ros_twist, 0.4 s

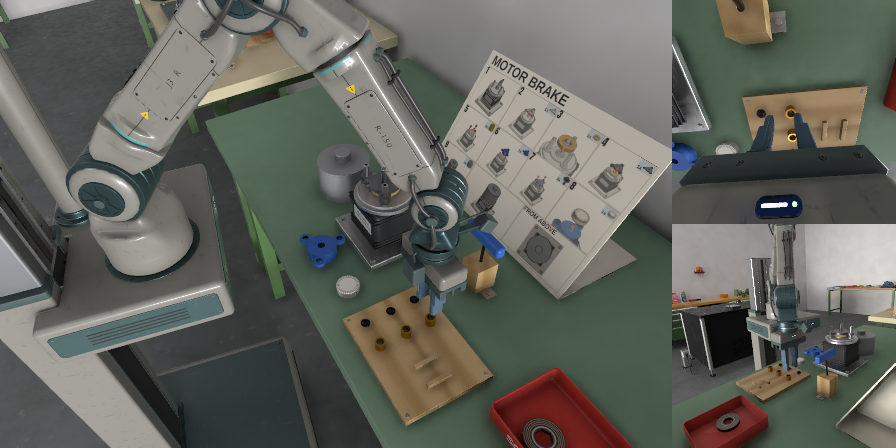R 488 -226 65, 0 0 -100, 16 -99 0, 28. Base. Camera 247 -672 737, 15 70 -70, 95 -29 -8

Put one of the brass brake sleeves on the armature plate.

twist: {linear: {x: -0.002, y: -0.024, z: -0.074}, angular: {x: 0.00, y: 0.00, z: 0.00}}
gripper: {position: 0.028}
cmd_vel: {linear: {x: 0.000, y: 0.000}, angular: {z: 0.000}}
